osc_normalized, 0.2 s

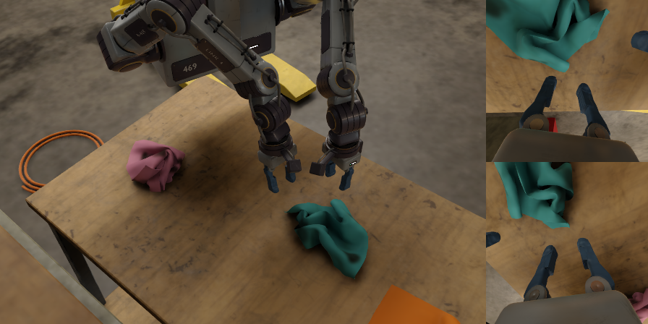R 394 -17 92, 20 4 -98, 18 -98 0, 32. L 445 93 94, 0 1 -100, -100 -9 0, 32. Base. Camera 1017 -397 927, -62 29 -73, 46 89 -4

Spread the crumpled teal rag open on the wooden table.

[0.031, 0.004, -0.094, 0.000, 0.001, -0.042, 0.11, 0.009, 0.009, -0.095, 0.000, 0.000, -0.043, 0.11, 0.000, 0.000, 0.000]
